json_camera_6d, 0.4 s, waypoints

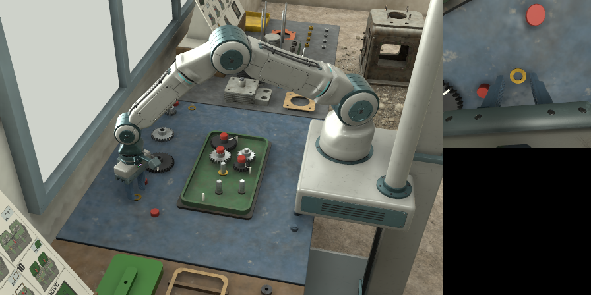R -251 128 1538, -1 80 60, -51 52 -69, 41. Base. Camera 1039, 1 -80 -60
{"arm": {"position": [-0.251, 0.128, 1.538], "rotation": [0.863, 0.307, -0.402, -0.505, 0.516, -0.692], "gripper": 0.041}, "base": [0.000, 0.000, 0.000]}

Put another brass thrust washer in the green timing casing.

{"arm": {"position": [-0.252, 0.141, 1.548], "rotation": [0.863, 0.310, -0.399, -0.505, 0.513, -0.694], "gripper": 0.041}, "base": [0.000, 0.000, 0.000]}
